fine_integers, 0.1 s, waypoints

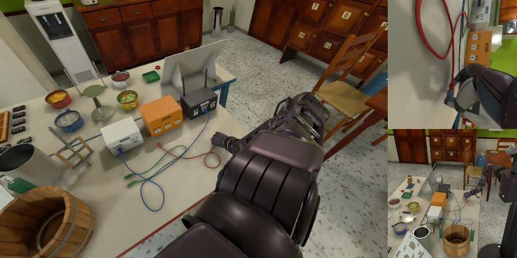R 291 -518 10, 27 -65 -71, 92 39 0, 2, tips 15 27 90, 15 48 92, 6 37 53, -8 34 49, -18 34 43. Base. Head -52 51. Camera 96 -64 687, 39 -50 -78, -79 -61 0
29058,-51781,964,13466,20246,-5618,240,1485,2742,9022,1531,4767,9186,567,3718,5341,-804,3407,4856,-1791,3392,4334,0,0,0,-9121,8871

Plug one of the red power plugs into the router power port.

25014,-55989,4307,11601,21457,-6283,0,1612,3560,8683,1666,3975,8765,565,3697,5370,-814,3344,4892,-1761,3317,4352,13,13,4,-8966,8851
